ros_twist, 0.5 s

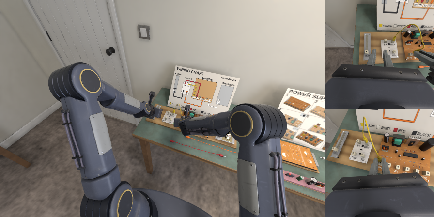R 579 105 81, 67 21 -71, 30 -95 0, 11. L 570 261 124, 71 -8 -70, -11 -99 0, 20. Base. Camera 48 30 735, 65 25 -72, 36 -93 0

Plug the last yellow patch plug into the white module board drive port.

right_twist: {linear: {x: -0.002, y: 0.001, z: -0.023}, angular: {x: 0.00, y: 0.00, z: 0.00}}
right_gripper: {position: 0.000}
left_twist: {linear: {x: 0.000, y: 0.000, z: 0.000}, angular: {x: 0.00, y: 0.00, z: 0.00}}
left_gripper: {position: 0.020}
cmd_vel: {linear: {x: 0.000, y: 0.000}, angular: {z: 0.000}}
